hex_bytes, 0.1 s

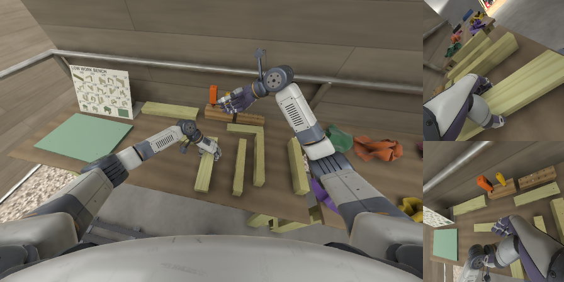R 41 359 475, -92 37 -9, 22 71 67, 59, tips 15 10 125, 21 84 125, 4 84 125, -12 85 122, -27 87 109. L -12 645 392, 0 100 0, -98 0 21, 57, tips 16 -6 125, 20 -78 125, 4 -78 125, -13 -78 121, -28 -86 110. Base. Head 0 52. Camera 684, 0 79 62, 100 0 0

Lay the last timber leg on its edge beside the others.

80080080080080080062D80080080080080080080080080080080080080080080080281170D8008008008F57FB7F77F480480C7F980480D7FF80080080080180D800800800800800800
